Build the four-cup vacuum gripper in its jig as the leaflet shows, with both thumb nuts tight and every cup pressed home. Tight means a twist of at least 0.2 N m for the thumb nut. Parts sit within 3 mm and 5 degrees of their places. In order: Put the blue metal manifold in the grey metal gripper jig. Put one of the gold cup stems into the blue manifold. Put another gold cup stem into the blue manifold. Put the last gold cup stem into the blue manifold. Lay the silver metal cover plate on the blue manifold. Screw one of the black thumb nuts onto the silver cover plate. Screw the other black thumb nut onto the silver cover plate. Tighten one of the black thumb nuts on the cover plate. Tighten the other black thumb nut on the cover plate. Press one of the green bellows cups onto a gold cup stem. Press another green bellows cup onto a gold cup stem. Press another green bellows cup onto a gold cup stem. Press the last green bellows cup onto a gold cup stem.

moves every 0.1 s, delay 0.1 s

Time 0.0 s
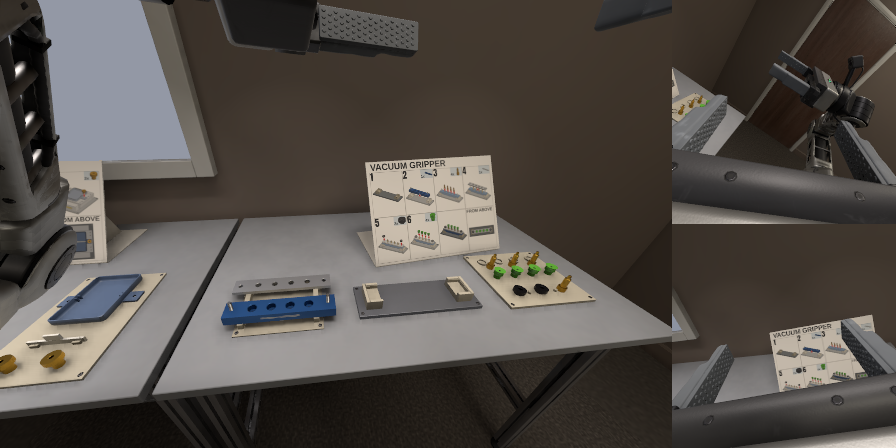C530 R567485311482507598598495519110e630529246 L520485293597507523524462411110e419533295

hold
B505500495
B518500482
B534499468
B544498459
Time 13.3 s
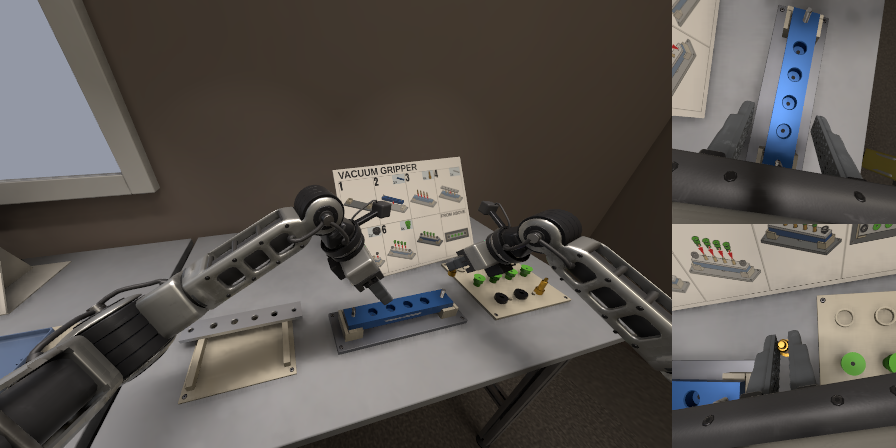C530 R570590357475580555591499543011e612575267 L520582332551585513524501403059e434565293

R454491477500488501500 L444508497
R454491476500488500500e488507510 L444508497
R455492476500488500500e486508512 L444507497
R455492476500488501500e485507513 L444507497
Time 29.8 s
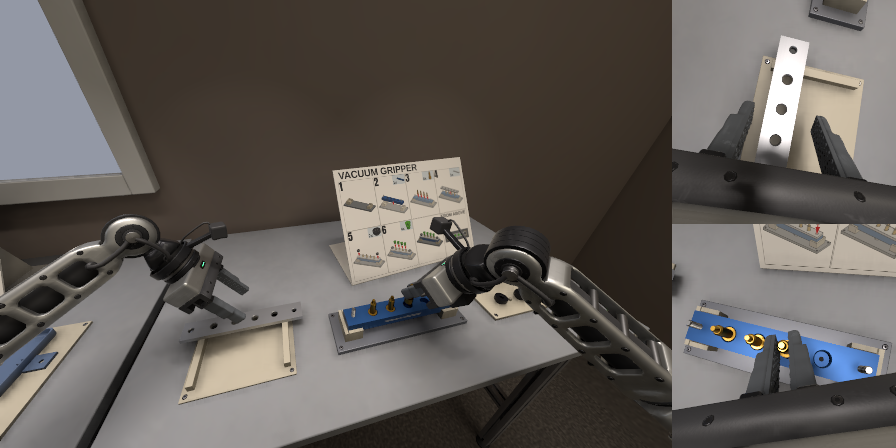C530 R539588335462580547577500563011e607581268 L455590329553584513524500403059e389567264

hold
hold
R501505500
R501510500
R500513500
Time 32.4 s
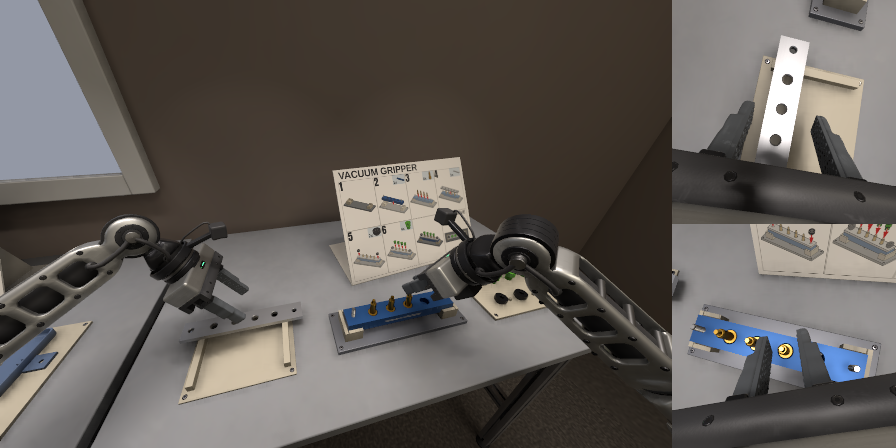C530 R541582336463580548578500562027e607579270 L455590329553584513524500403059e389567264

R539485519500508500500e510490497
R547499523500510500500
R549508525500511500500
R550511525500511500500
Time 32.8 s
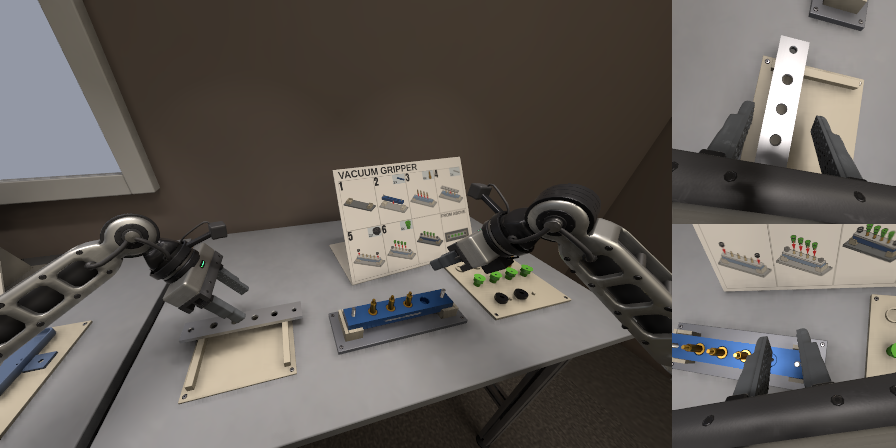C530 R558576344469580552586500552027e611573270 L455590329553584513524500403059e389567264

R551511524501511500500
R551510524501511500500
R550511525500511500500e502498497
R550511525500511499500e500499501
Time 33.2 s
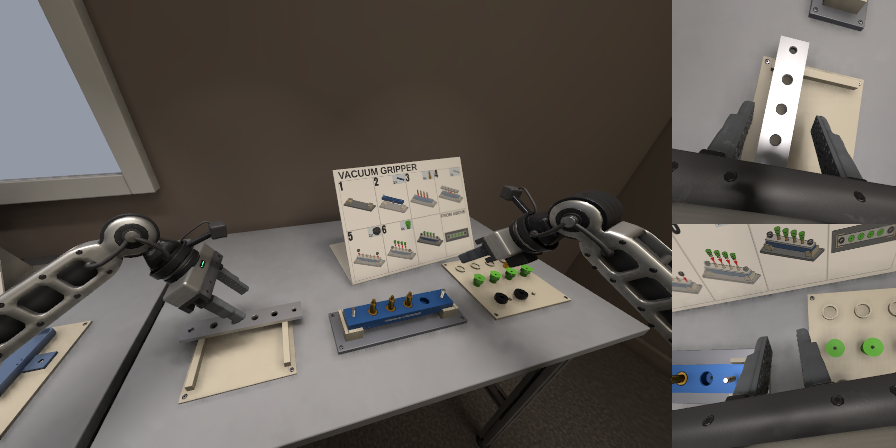C530 R580581355477579556593500538027e615571265 L455590329553584513524500403059e389567264

R550511524501511499500e499499503
R551510524501511499500
R550510524501511500500
R549510524500511500500
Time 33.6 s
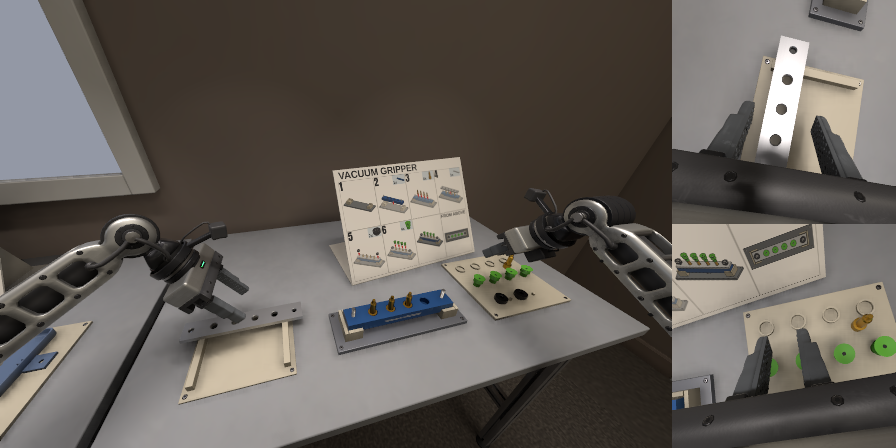C530 R602586365486579560597500522027e615571266 L455590329553584513524500403059e389567264

R547510523500511500500
R538508519501509500500
R527506514501506499500
R514503507500503499500
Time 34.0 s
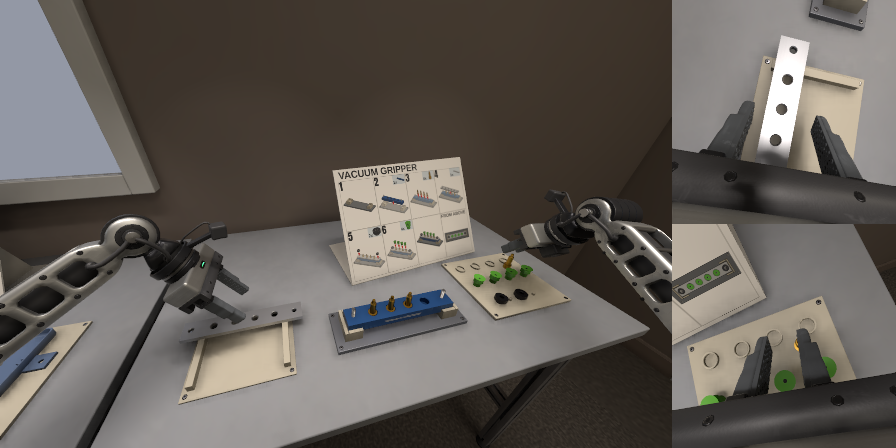C530 R620590374494579561600500509027e614568271 L455590329553584513524500403059e389567264

hold
hold
hold
R500510501
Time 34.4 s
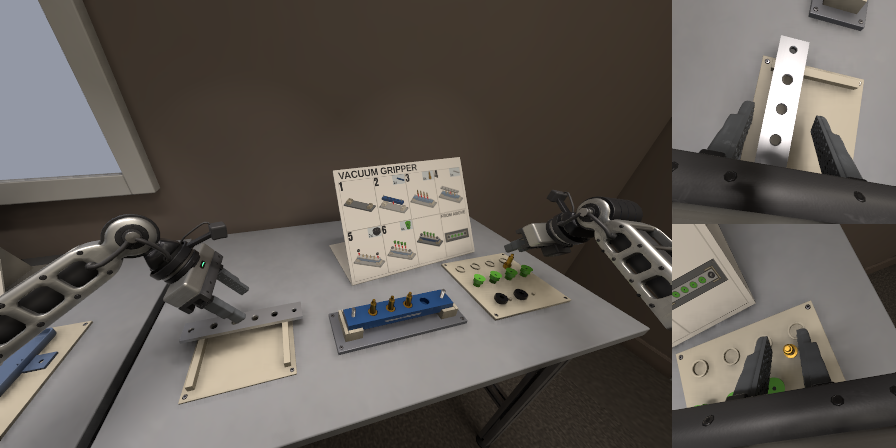C530 R622590375496579561600500507027e613567273 L455590329553584513524500403059e389567264

R500519501
R500523500
R500519500
R500512500
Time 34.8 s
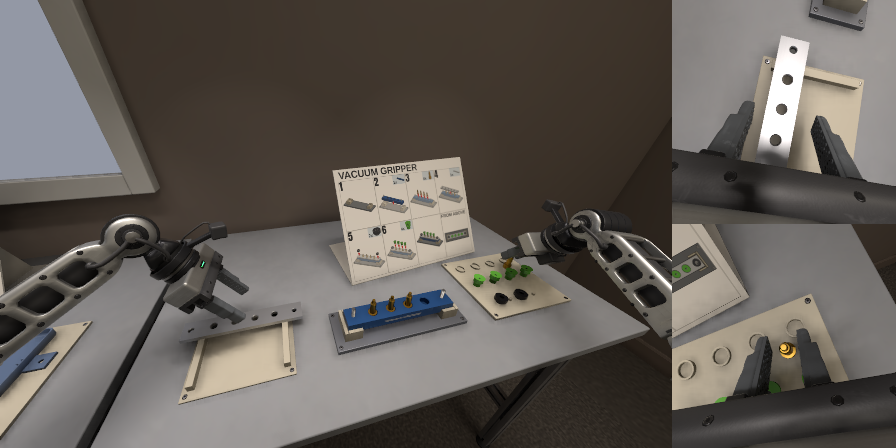C530 R622598375496579561600500507027e612569272 L455590329553584513524500403059e389567264

hold
hold
R499500500500500500473
hold
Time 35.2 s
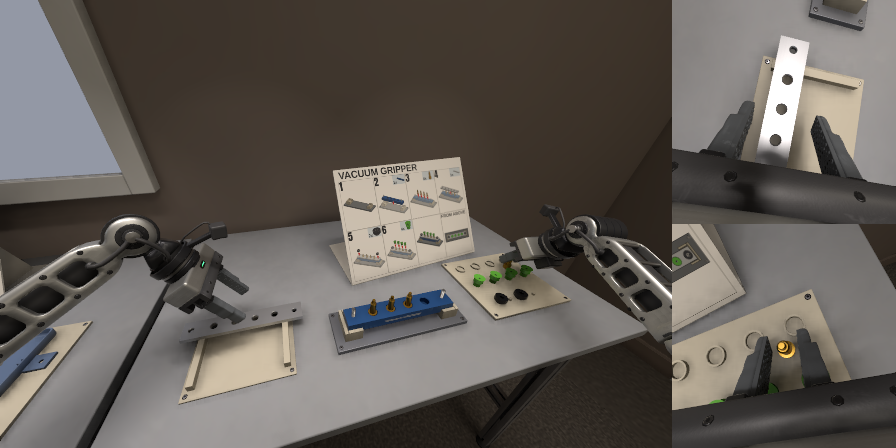C530 R622599375496579561600500507027e612570272 L455590329553584513524500403059e389567264

hold
hold
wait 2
R498489498e500500500
R493479496500498500500
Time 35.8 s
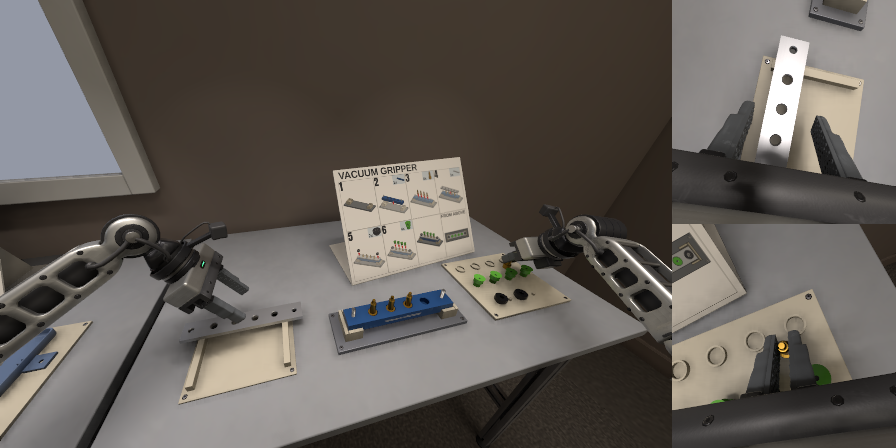C530 R622599375496579561600500507011e612571272 L455590329553584513524500403059e389567264

R479475489500495500500
R464478482500493500500
R455484477500491500500
R451489476500490501500
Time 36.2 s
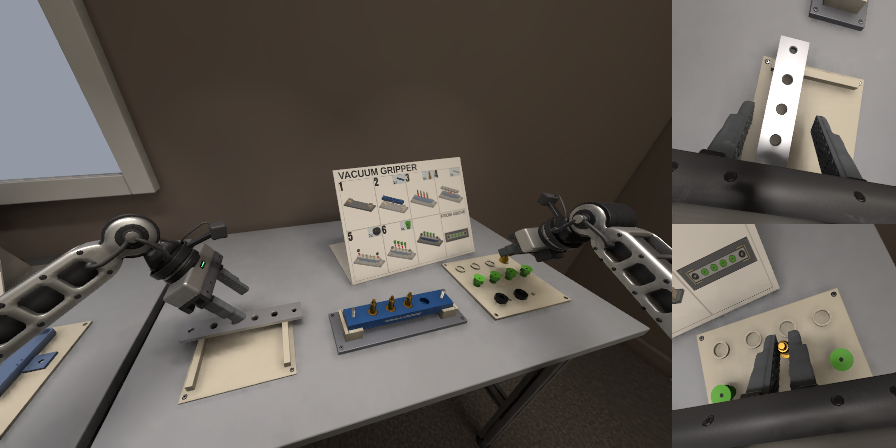C530 R611589370492579561599499514011e614570269 L455590329553584513524500403059e389567264

R451491475500490501500e502506488
R450491475500490501500
R450492475499489500500
R450492475499489500500
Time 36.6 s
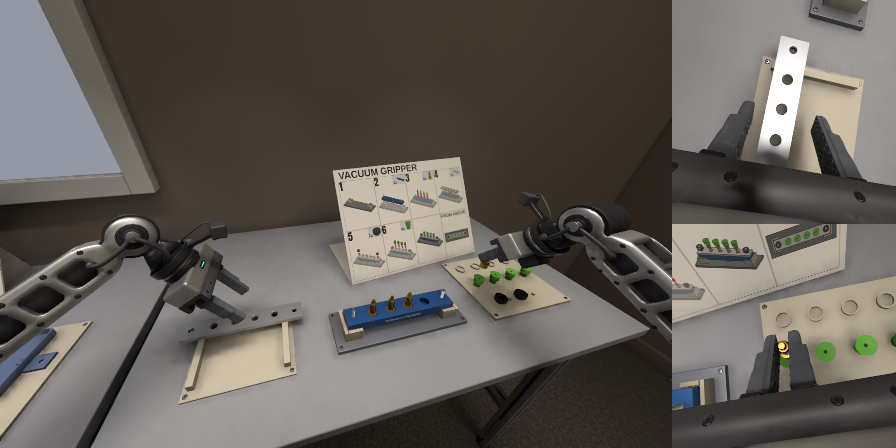C530 R590586359483579559596500529011e616572263 L455590329553584513524500403059e389567264

R451492474500490501500
R450492474500490501500
R450491475500490500500e493506507
R451492476500490500500e490508511
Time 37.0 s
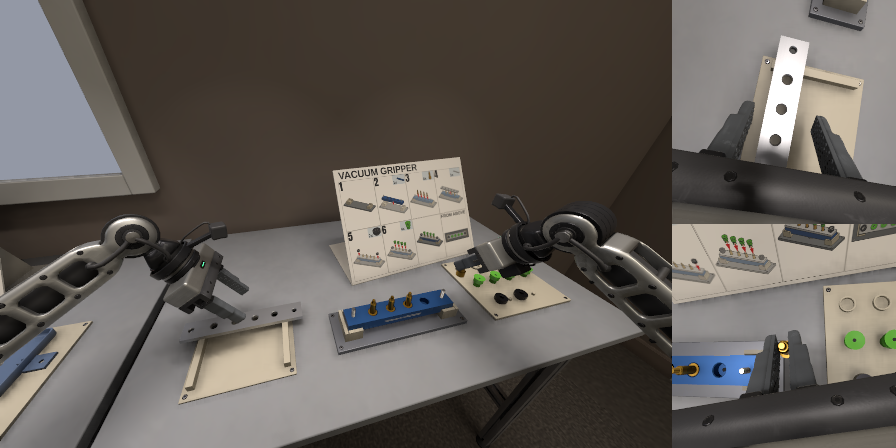C530 R569582348474579556591500543011e615573262 L455590329553584513524500403059e389567264

R454500476499490501500
R459508479499491501500
R473516486500494500500
R487520493500497500500
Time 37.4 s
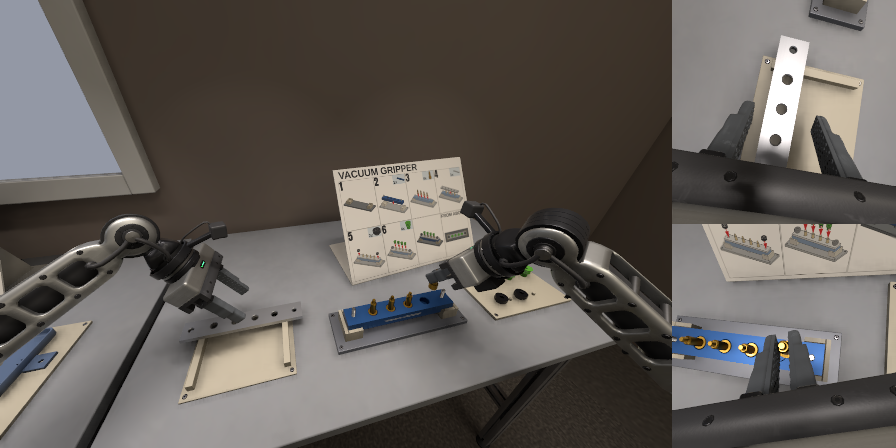C530 R550583339467579552584500554011e611576266 L455590329553584513524500403059e389567264

R496514497
R499505499
hold
hold
R500505501 L500513500
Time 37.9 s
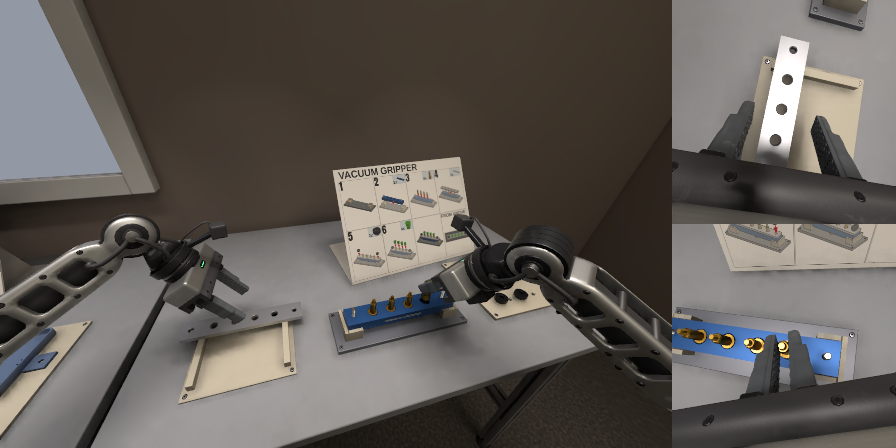C530 R548588338466579551583500555011e611579264 L455590329553584513524500403059e389567264

R500511500 L499525500
R500514500 L499528500
R501512500 L500523500
R500507500 L500514500
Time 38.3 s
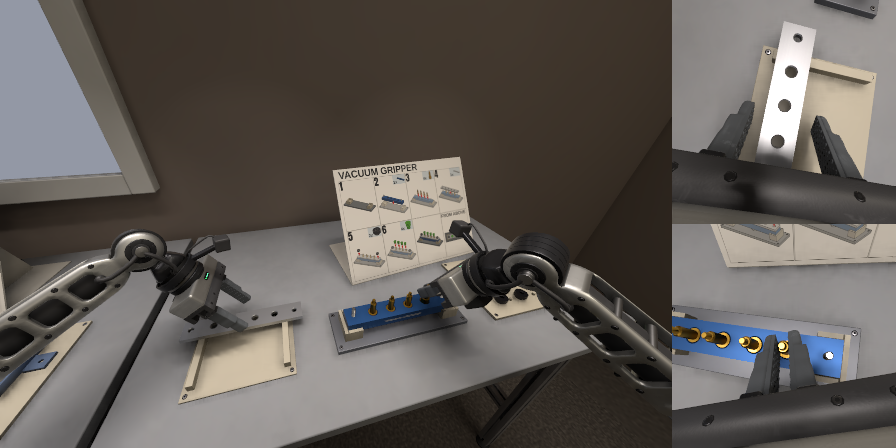C530 R548591338466579551583500555011e611580262 L455598329553584513524500403059e390570262

hold
R500500500
L500500500500500500460
L500500500500500500460
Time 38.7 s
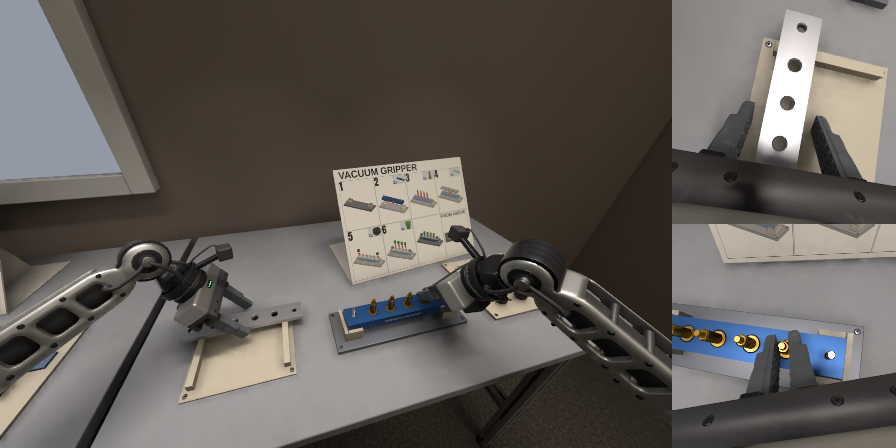C530 R548593338466579551583500555011e611580261 L455602329553584513524500403059e390571261

L500500500500500500460
L500500499500500500490
L500500499500500500490
L500500500500500500490
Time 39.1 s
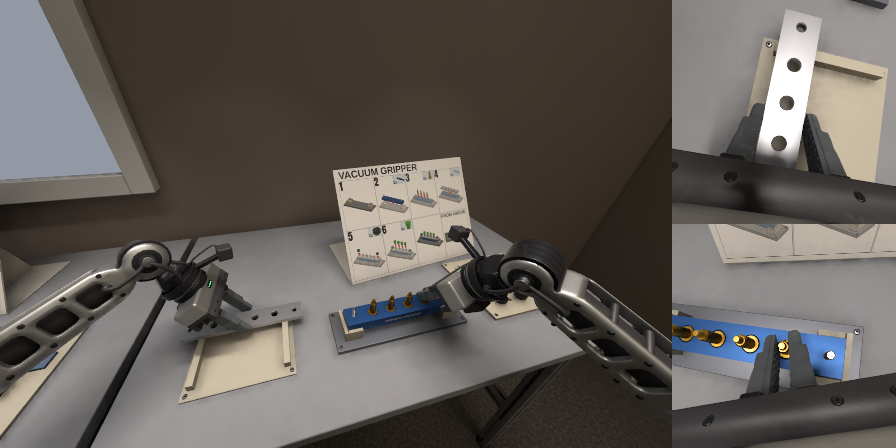C530 R548593338466579551583500555011e611580261 L455602329553584513524500403039e390571261

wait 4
R500500500500500500516
hold
hold
hold
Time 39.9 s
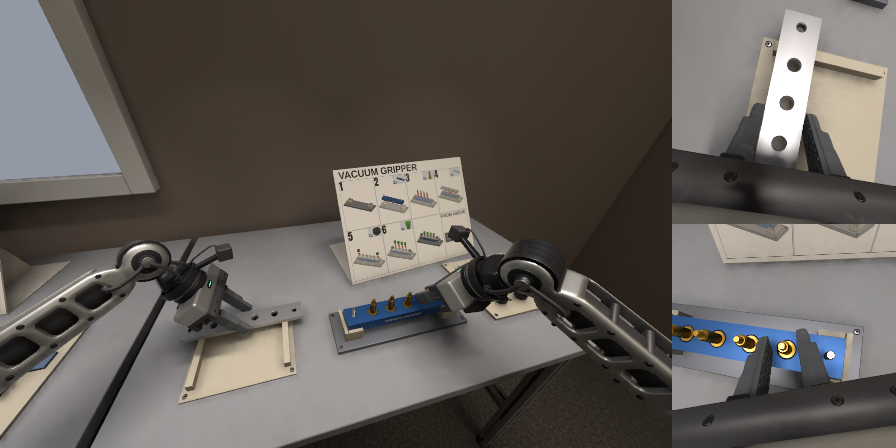C530 R548593338466579551583500555027e611580261 L455602329553584513524500403039e390571261

R500494500 L502496500
R500482500 L504489501
R503472501500502500500 L513484502
R508466501500505500500 L526483503
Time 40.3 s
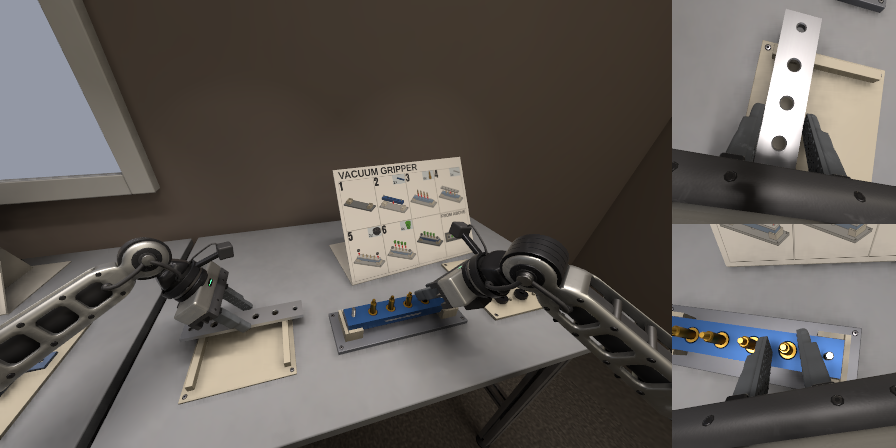C530 R548590338466579551583500555027e611579262 L456600329553584513524500403039e390571262

R515473502500509500515 L537485505
R522489504499513500500 L542487506
R526503505499517500500e503500492 L544490506
R529509505499519500500e503503489 L544491506
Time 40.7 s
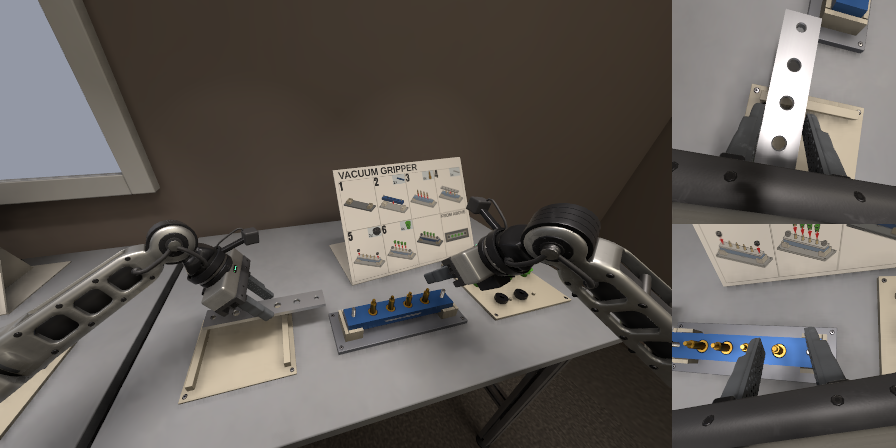C530 R554580339473579554590500544042e612575266 L470594331553584513524500403039e397571271

R530511504499519500500 L544491506
R531512505499519499500 L544491506
R530511505499519499500 L544491506
R530511504499519500500 L544491506
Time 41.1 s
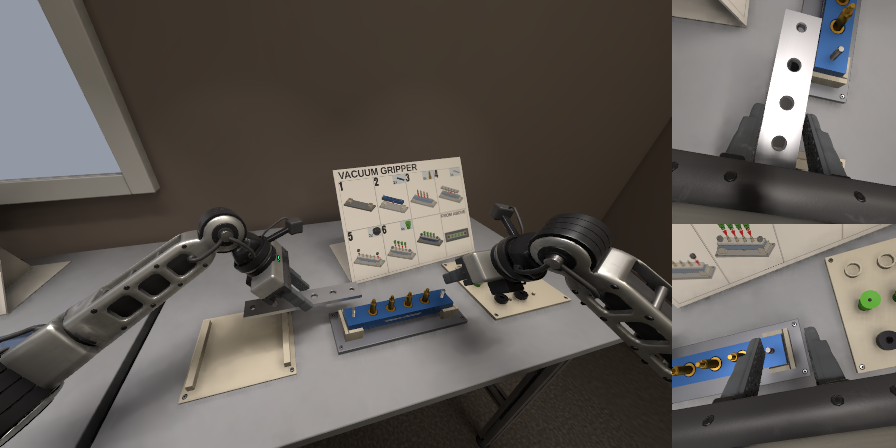C530 R567584341489580559598501518042e614576261 L489590333553584513524500403039e410570281

R530511503499519500500 L544491506
R530511503499519500500 L544491506
R529511504499519499500 L544491506
R530512503499519499500 L544491506
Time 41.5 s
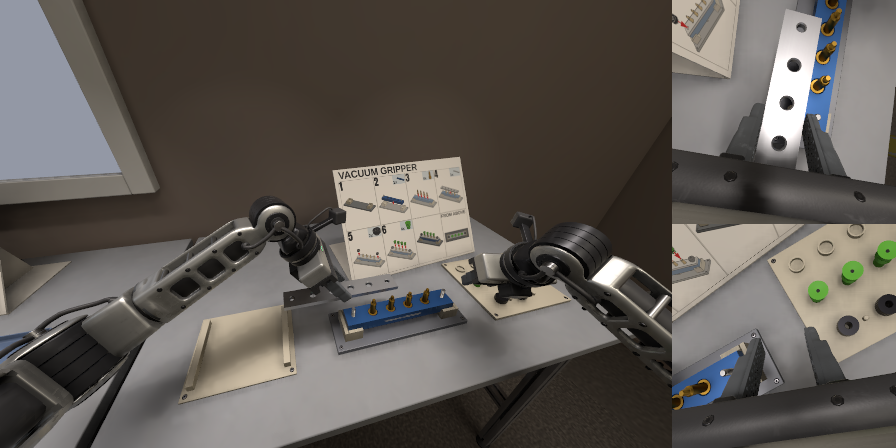C530 R580589342505581558599501490042e615576258 L508587336553584513524500403039e424567290

R529511503499518500500 L543491506
R529510502499518500500 L542491506e538491508
R525509502499516500500e501498500 L536492505
R520508501499513500500e504494501 L526494504
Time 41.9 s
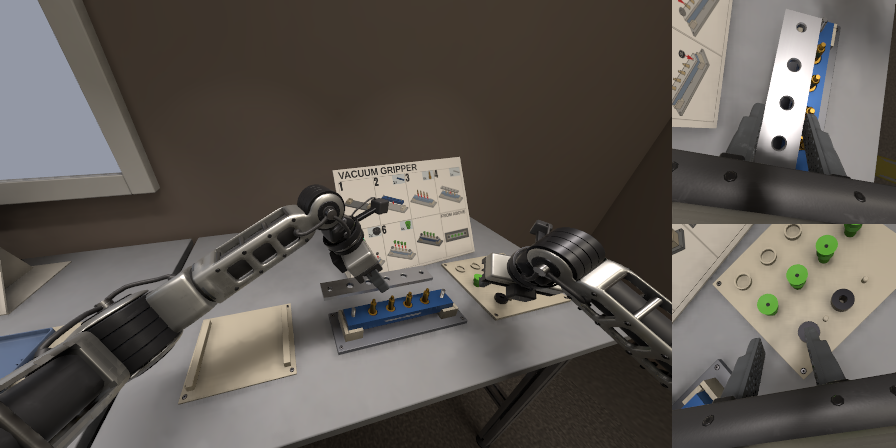C530 R593593344521582553593500463042e614577257 L527583338553584513524500403039e441563295

R512504501500508499500e504494501 L515496502
R505501501 L506498501
L501499500
R500500500500500500500 L499500500500500499500
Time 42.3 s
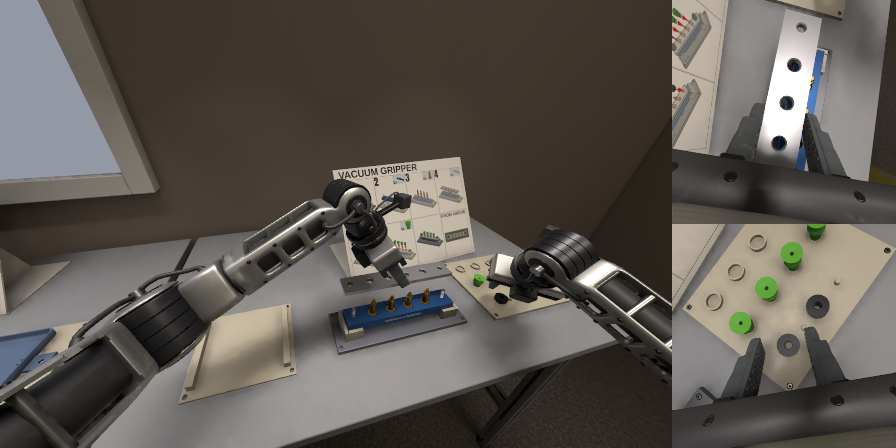C530 R598596344528582550587500451042e615576257 L534582339553584513524500403039e448560296

hold
hold
hold
L503500491
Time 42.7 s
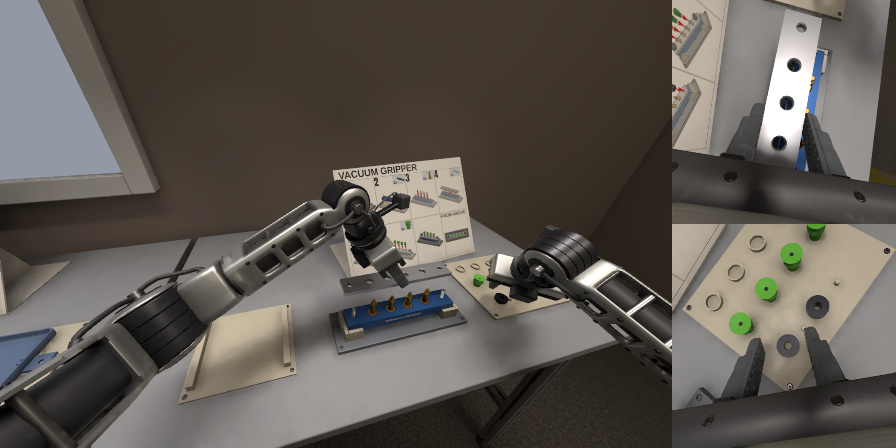C530 R599596344528582550587500451042e615576257 L534582339553583513524500403039e448561296

L505501483
L505504482
L503507488
L502510494
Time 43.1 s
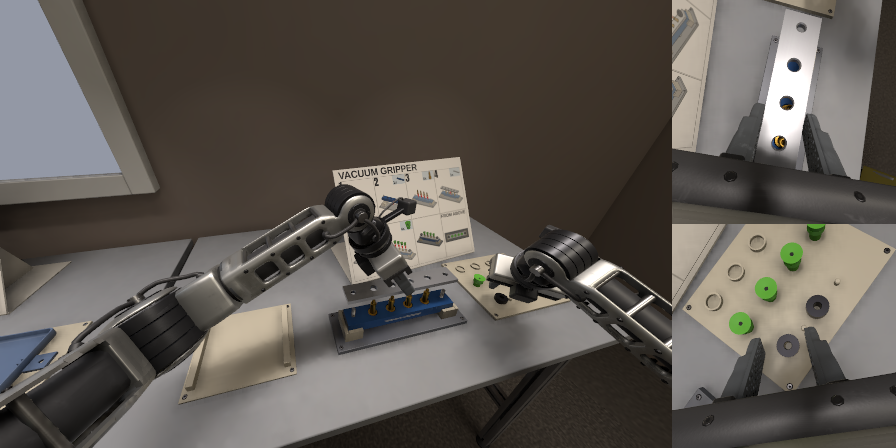C530 R598596344528582550587500451042e615576257 L536583334553583514524500403039e447563295

L501511498
L500512500
R500501500 L499513500
R500508499 L500513500
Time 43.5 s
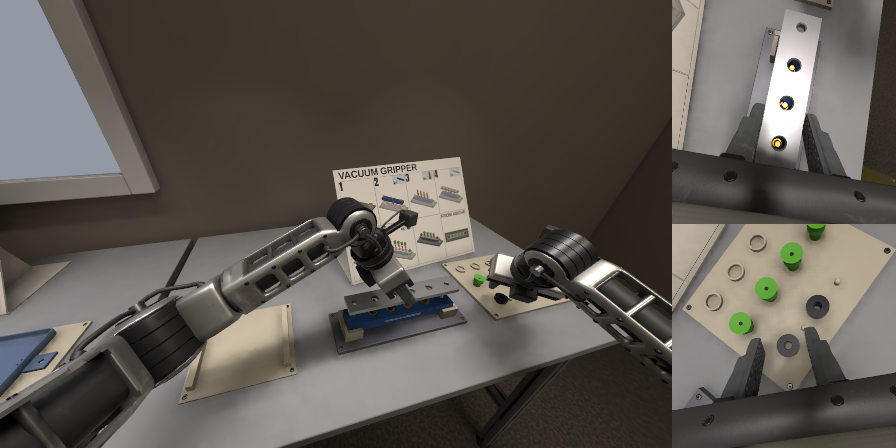C530 R598596344528582550587500451042e615576257 L536588333553584513524500403039e446565294

R500515499500500501500 L500513500
R500518500 L500512500
R501516500 L500511500
R500510499 L500507500
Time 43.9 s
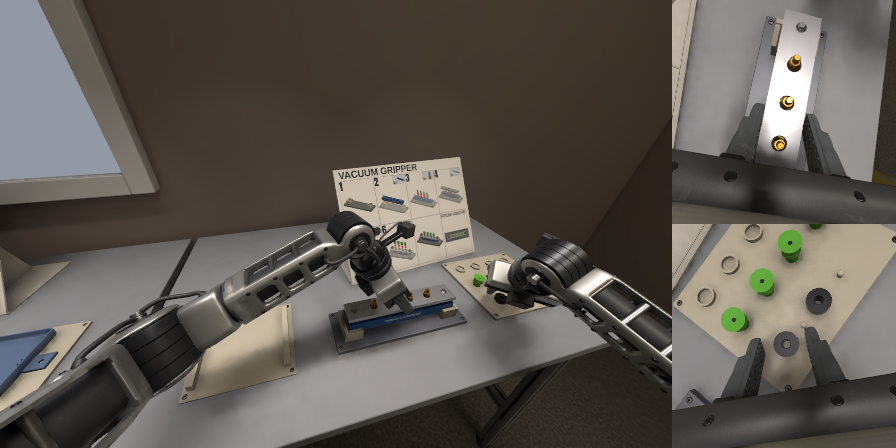C530 R598601344527582550587500451042e615577255 L536593333553584513524500403039e446568293

hold
hold
R500500500500500500460
R500500500500500500460
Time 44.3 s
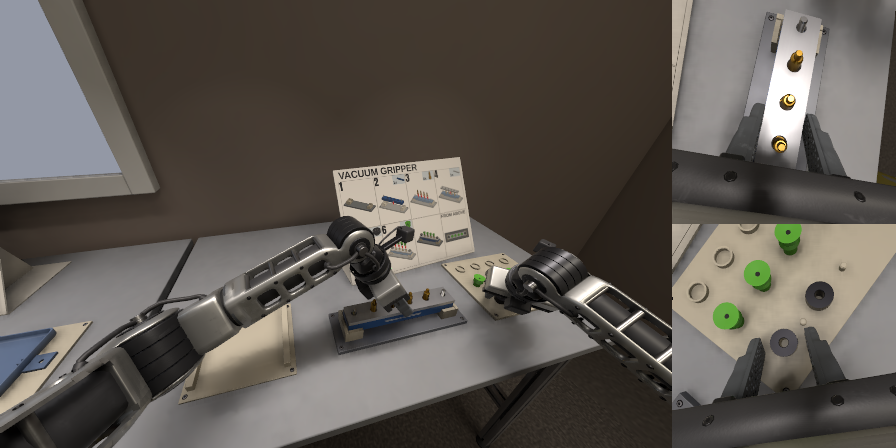C530 R599604344527582550587500451042e615578255 L536595333553583513524500403039e446569292

R500500500500500500473
hold
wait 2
L500501500500499500515
hold
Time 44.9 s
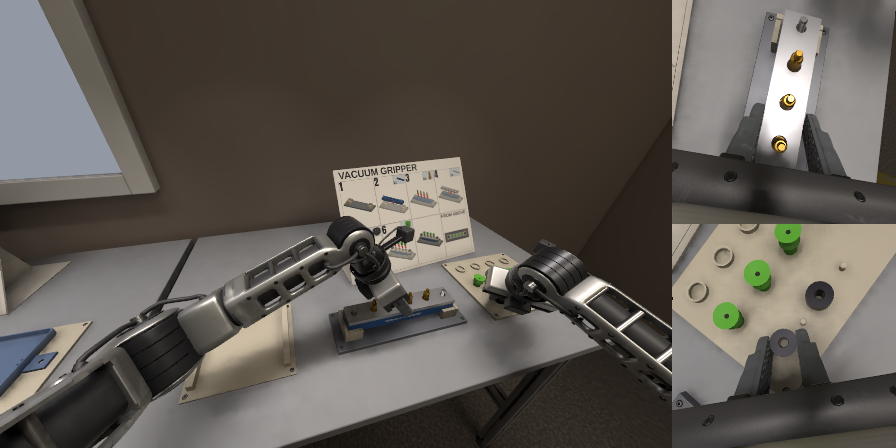C530 R598604344527582550587500451025e615578255 L536595333553583513524500403039e446569292

L500500500500500500500
hold
R498494500500499500500 L499496500
R493485499500496500500 L499490500500499500500
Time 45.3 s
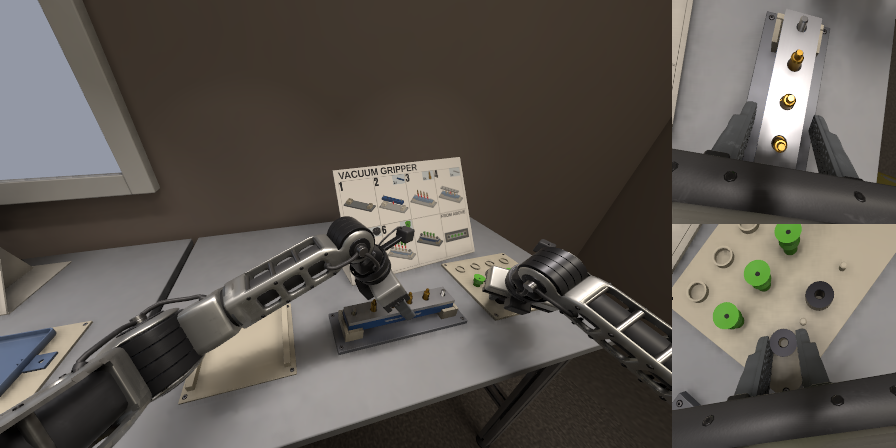C530 R598603344527582550587500451025e615578255 L536595333553584513524500403054e446569292

R484479498500492500500 L494486499500497500500
R474480496500486500500 L487485497500493500500
R466483495500482500500 L480487496500489500500
R463485495500481500500 L476489494499488500500
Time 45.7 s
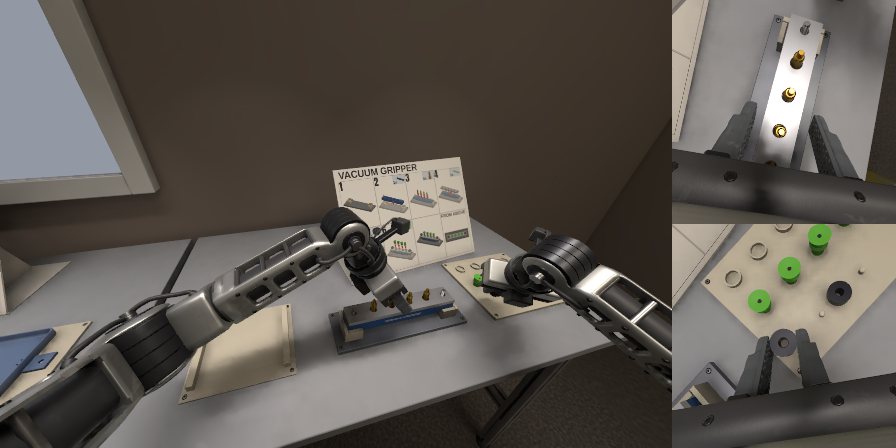C530 R590595343519582553594500465025e616575256 L532589332552584517531500405054e443567293

R463486495500481500500 L474492494499487500500
R463487494500480500500 L474494494500486501500
R463487494500480501500 L474495494500486501500e483506494
R463487494500480501500 L474495494499487500500
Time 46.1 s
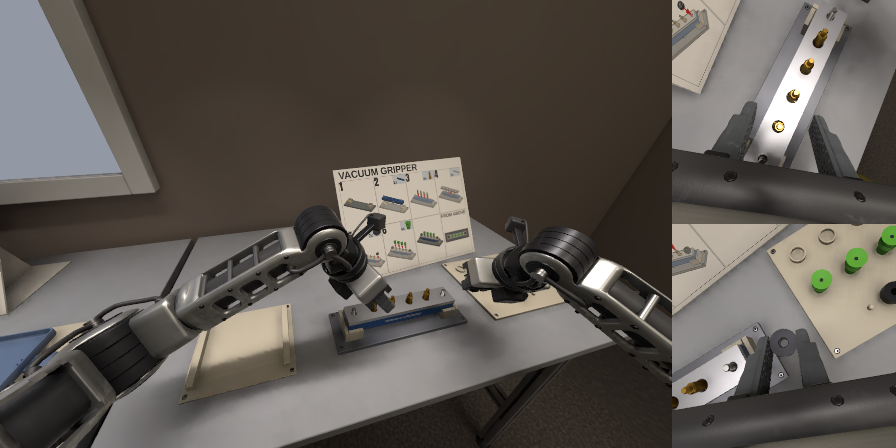C530 R574589340504582557600500494025e616574259 L521586329547584527550500413054e434568292

R463487494500481500500 L473496494499487500500
R463487493500481500500 L473495494500487501500
R462487493500480500500 L474495494500486501500
R463487493500480500500 L474495494499486500500
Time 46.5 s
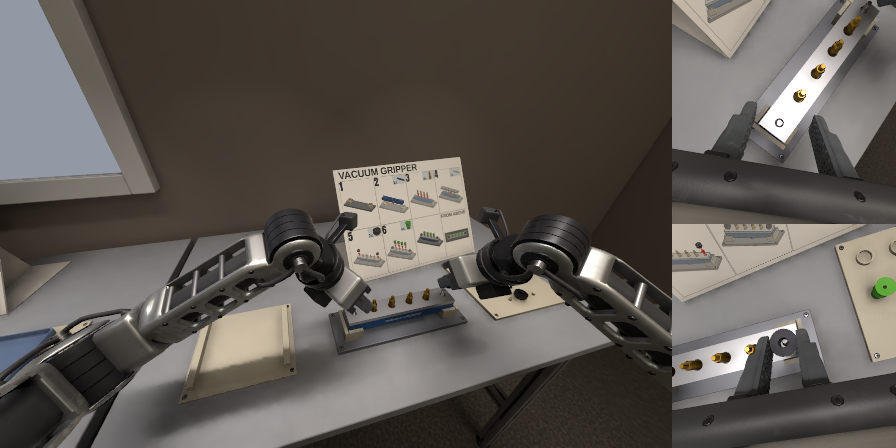C530 R558584337488582555598500522025e613574265 L510584327541584536566500425054e427570289

R463487493500481501500e486504520 L473495494499486500500
R463487492500481501500e484504520 L473495493500487501500
R464488492500480500500e483502521 L473495493500487501500
R464489492500480500500 L473495494499486500500
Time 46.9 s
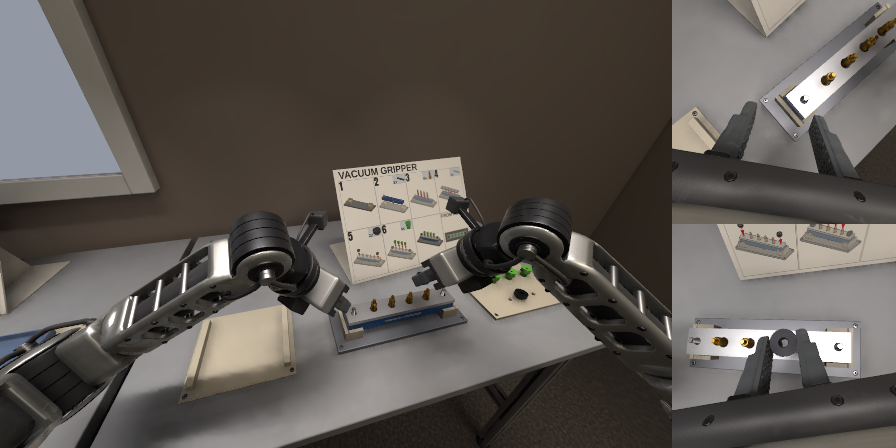C530 R542578334472582550587500549025e607575274 L498581324532584543580500440054e420571286

R464491492500481500500 L473496494499486500500
R464493492500481500500 L473495494500487501500e482491496
R464496492500481501500 L473495493500487501500e479484497
R464499491500481501500 L473495493499486500500e479481497
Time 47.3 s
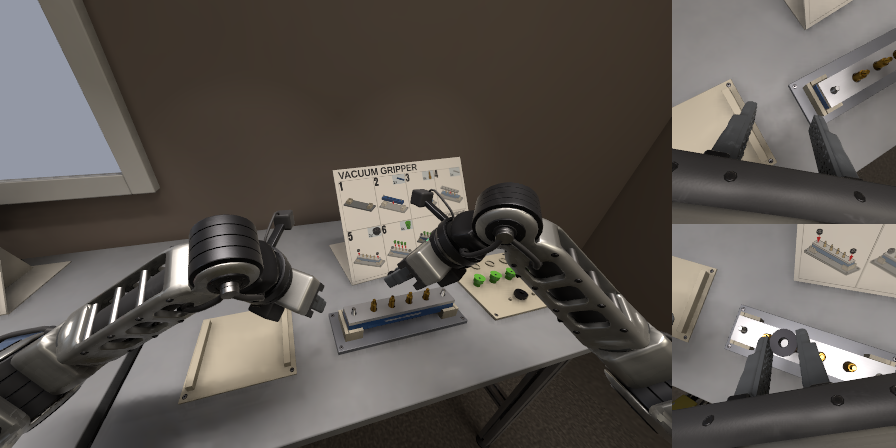C530 R527575331459582540569500572025e600575283 L486579321523584549590500457054e413570284

R465507491500481500500 L474495493499487500500e479482496
R467517492500482500500 L475495494500488500500e481482495
R474523494499486501500 L479496495500490501500e484484496
R486526496500492501500 L485497496499492501500e490487498
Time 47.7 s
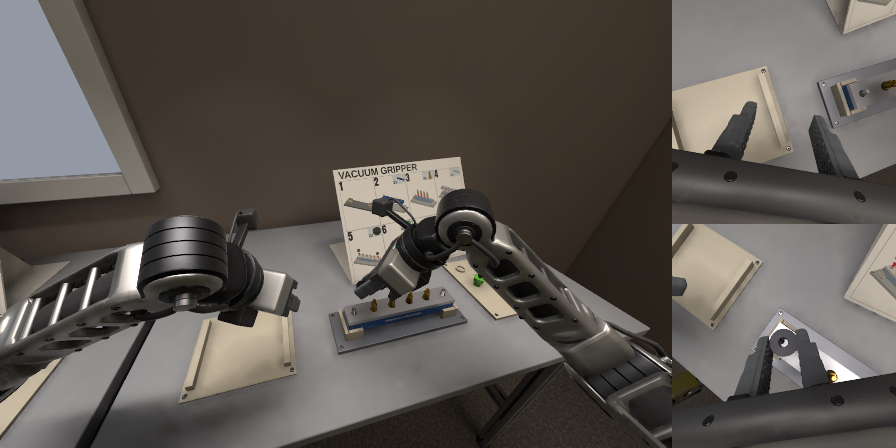C530 R512579327450582527547500588025e592577288 L475577319513584552597500475054e404562282

R495521498500497500500 L491498497499495500500e493492498
R499510499500499500500
hold
hold
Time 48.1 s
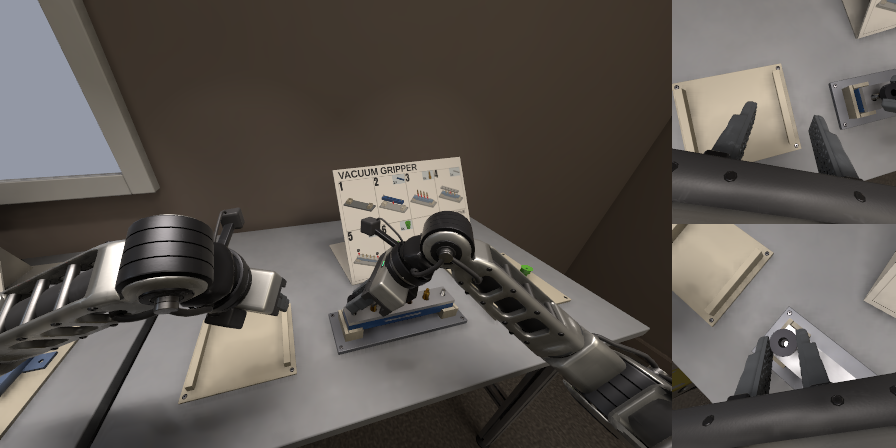C530 R510586327448582524543500590025e591581285 L472576318510585552598500481054e401558281

hold
R501504500
R501509501
R501511501
R501510500
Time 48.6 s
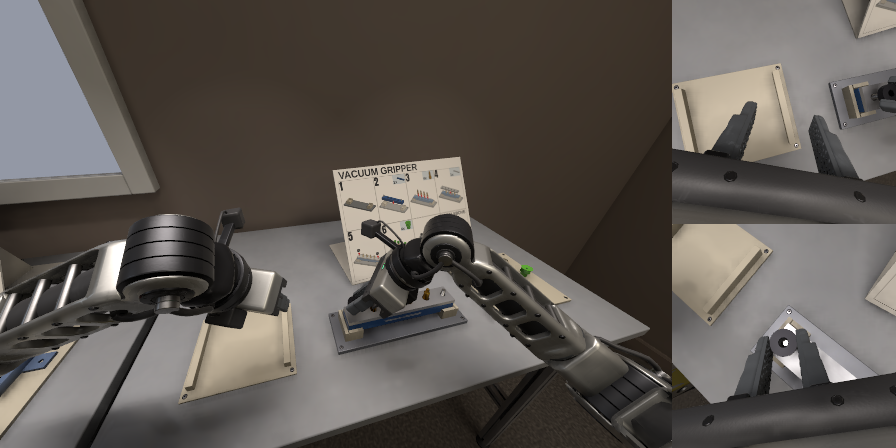C530 R510588327448582524543501590025e591582284 L472576318510585552598500481054e401558281

hold
R501502500
hold
hold
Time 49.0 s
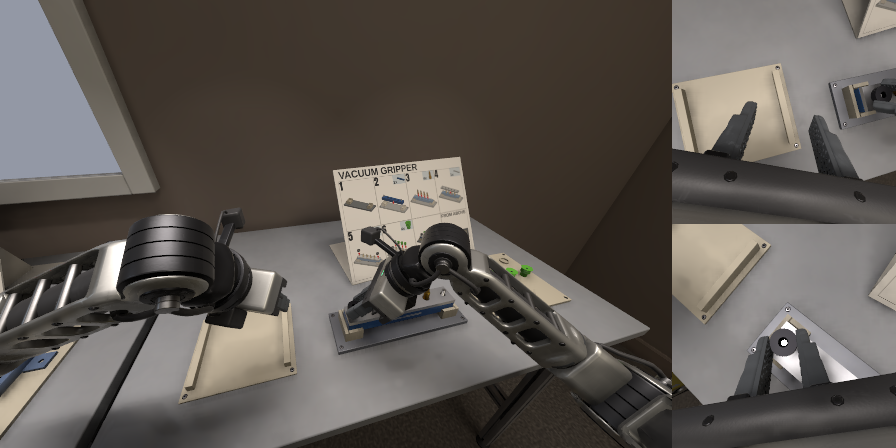C530 R510591327448582524543500590025e592583283 L472576318510585552598500481054e401558281

R501500500500500500511
hold
R500500500
hold
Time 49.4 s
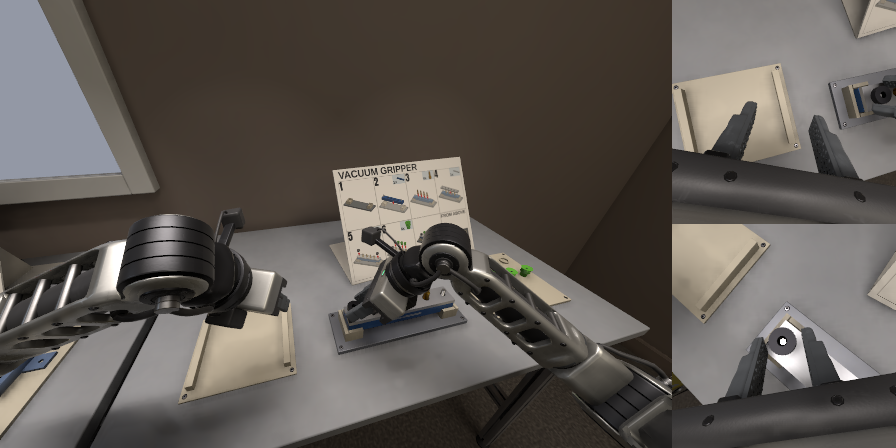C530 R510591327448582524543500590036e592583282 L472576318510585552598500481054e401558281

R500493500
R502481501
R512473503500497498500
R529472505500493494500
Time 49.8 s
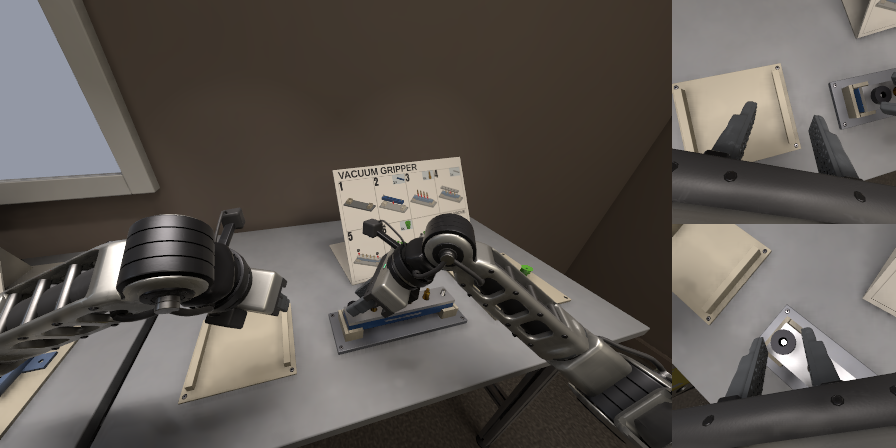C530 R511586327448582524542500591036e592581284 L472576318510585552598500481054e401558281

R544480508500490492506
R552493510500489491500e525482493
R556504511499488490500e525486487
R557511511499487490500e524487485
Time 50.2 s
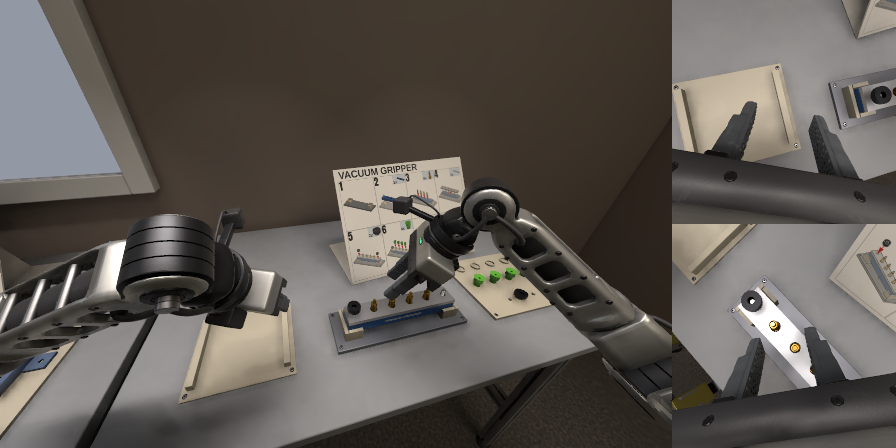C530 R530579331456588517528496596042e600572285 L472576318510585552598500481054e401558281

R557513511500487490500e526481485
R557513510500487490500e526476486
R557512511500487489500
R557512511500487489500
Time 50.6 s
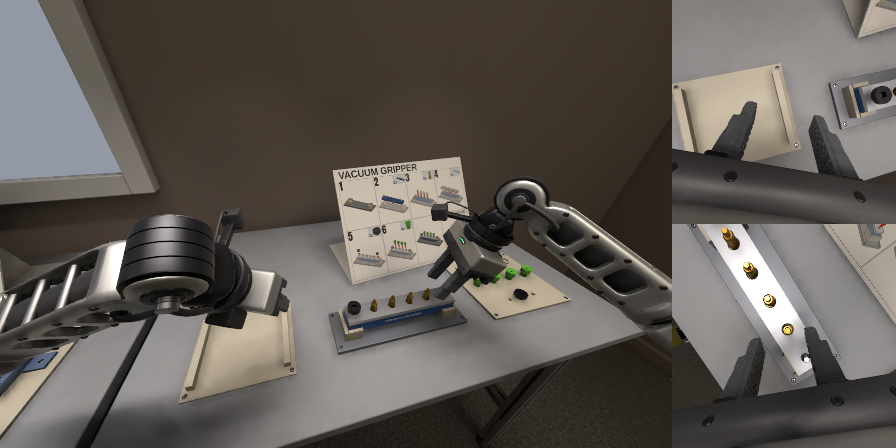C530 R555585335467594509509494599042e611565278 L472576318510585552598500481054e401558281

R557513511500487490500
R557513511500487490500
R557512512500487490500
R557512512500487489500
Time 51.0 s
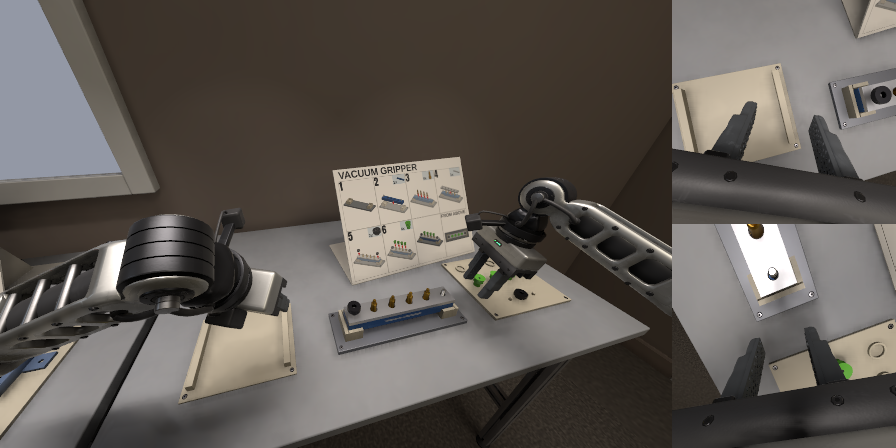C530 R579590340480598503488494599042e616559275 L472576318510585552598500481054e401558281

R557512512500488489500
R557512512500488489500
R550510511500489491500
R538508509501491493500
